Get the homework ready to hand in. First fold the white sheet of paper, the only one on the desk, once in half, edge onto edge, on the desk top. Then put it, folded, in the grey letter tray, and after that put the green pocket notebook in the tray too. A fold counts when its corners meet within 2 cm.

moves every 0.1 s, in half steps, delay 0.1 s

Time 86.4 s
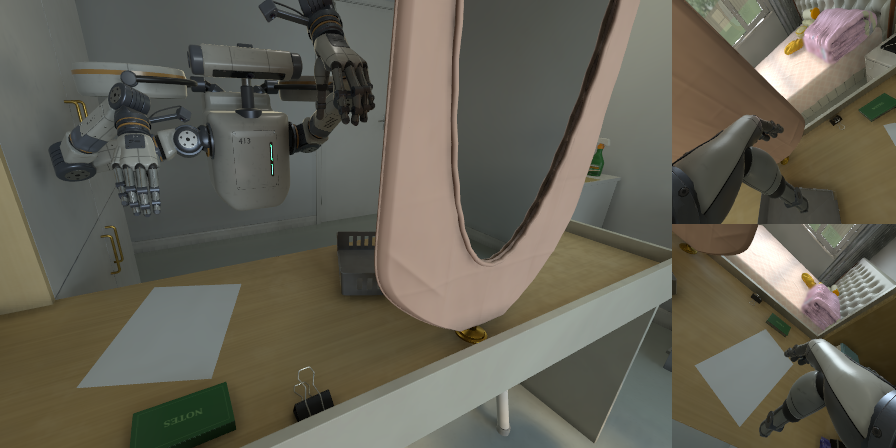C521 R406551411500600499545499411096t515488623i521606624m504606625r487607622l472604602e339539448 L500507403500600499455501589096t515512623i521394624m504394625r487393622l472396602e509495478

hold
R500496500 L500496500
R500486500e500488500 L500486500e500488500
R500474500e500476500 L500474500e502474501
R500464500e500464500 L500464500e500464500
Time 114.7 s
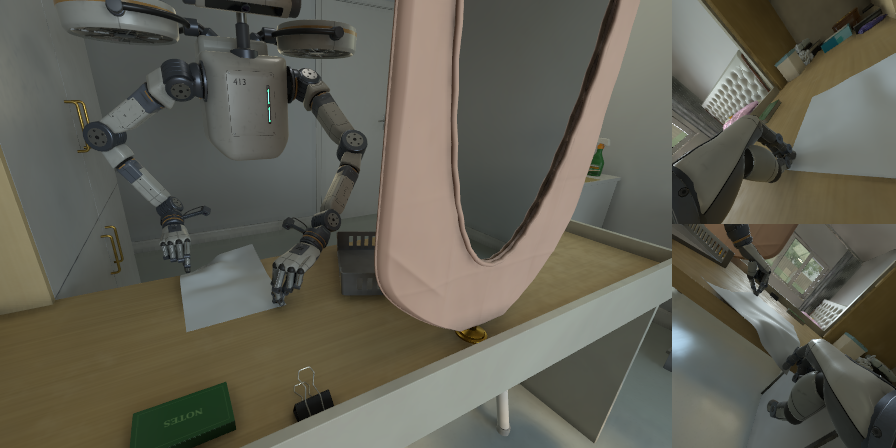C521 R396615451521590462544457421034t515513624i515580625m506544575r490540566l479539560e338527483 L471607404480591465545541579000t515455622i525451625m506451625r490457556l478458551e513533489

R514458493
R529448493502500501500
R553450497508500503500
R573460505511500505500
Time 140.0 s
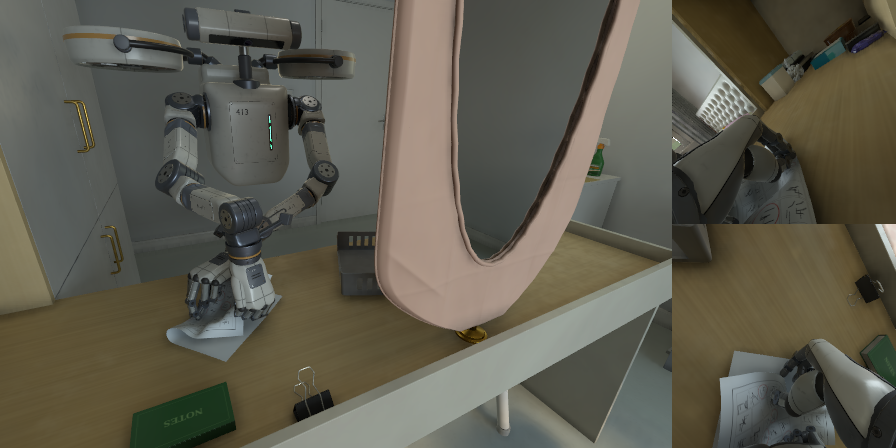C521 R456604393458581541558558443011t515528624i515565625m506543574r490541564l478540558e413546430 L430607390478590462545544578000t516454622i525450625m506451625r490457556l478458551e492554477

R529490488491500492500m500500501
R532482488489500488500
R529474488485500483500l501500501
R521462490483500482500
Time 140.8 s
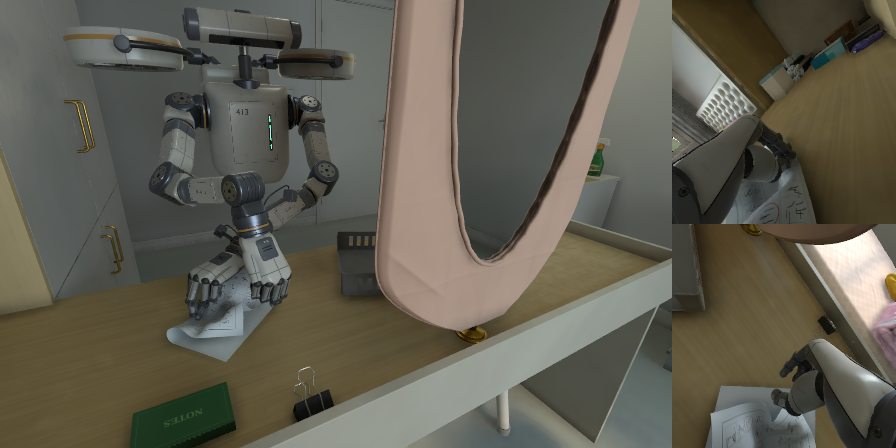C521 R468592387478595521568531434010t515529624i515565625m506543574r490541566l479539560e407548429 L430607390478590462545544578000t516454622i525450625m506451625r490457556l478458551e492554477

hold
hold
hold
hold
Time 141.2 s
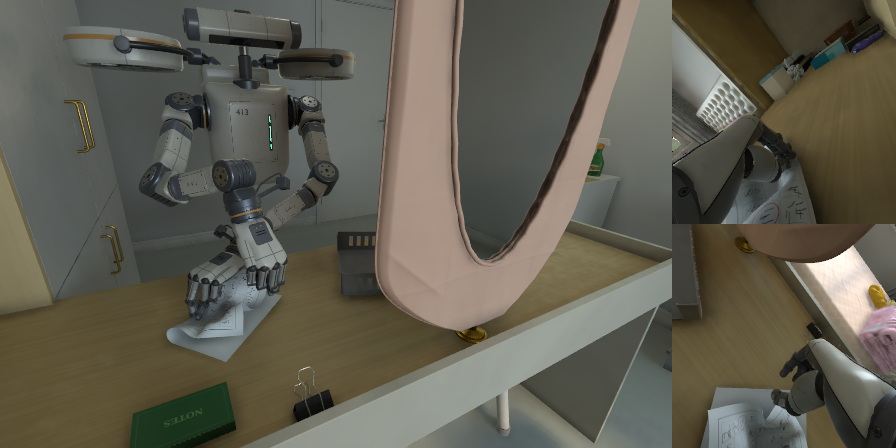C521 R468587386483597517570524432010t515529624i515565625m506543574r490541566l479539560e403548429 L430607390478590462545544578000t516454622i525450625m506451625r490457556l478458551e492554477

L501498503
L501490503
L499482502
L496478502
L499486502
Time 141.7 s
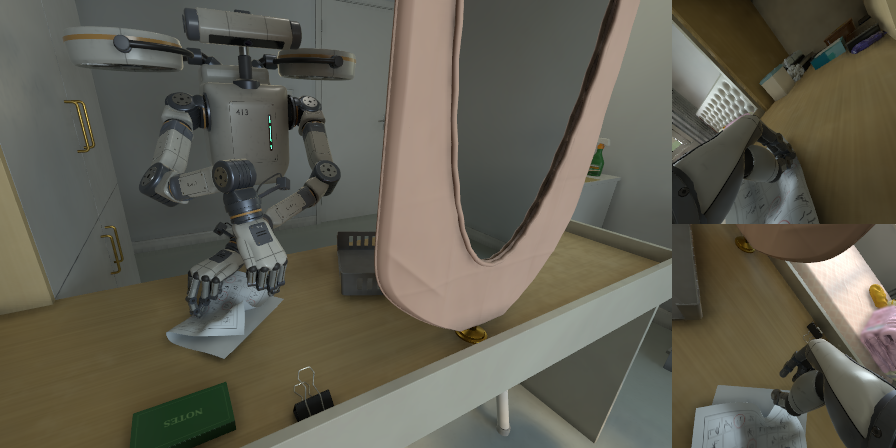C521 R468587386483597517570524432010t515529624i515565625m506543574r490541566l479539560e403548429 L430605391478590463545543578000t516455623i525450625m506452625r490457556l478458551e494554477

hold
hold
hold
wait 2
R486508496506498506500
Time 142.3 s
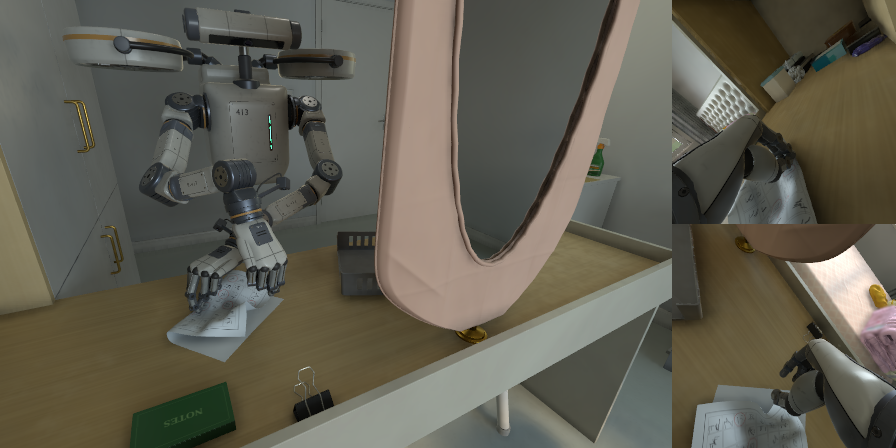C521 R468587386483597517570524432010t515529624i515565625m506543574r490541566l479539560e403548429 L430603391478590463545543578000t516455623i525450625m506452625r490457556l478458551e495553477

R469514489511494512500
R453522483517492518500 L498500499
R444528482521492523500
R446532484519492522500
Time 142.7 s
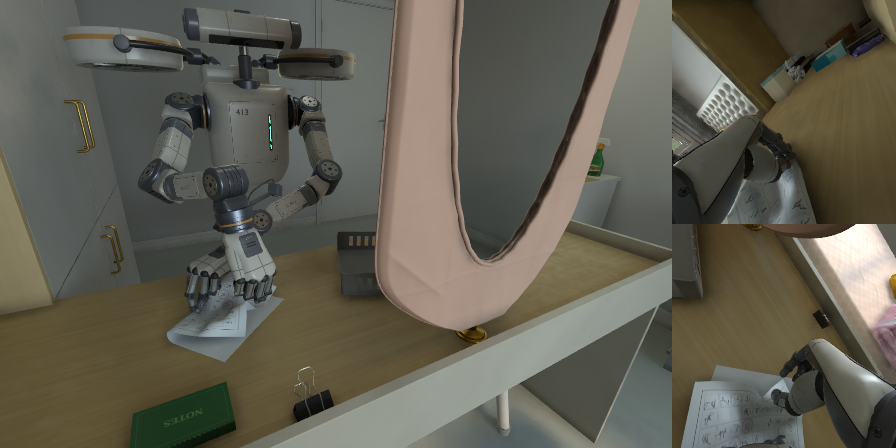C521 R459591384472592526569539439010t515529624i515565625m506543574r490541566l479539560e404546428 L430603391478590463545543578000t516455623i525450625m506452625r490457556l478458551e495553477

R454532486514492519500
R469532489508494513500
R486528493
R493526493
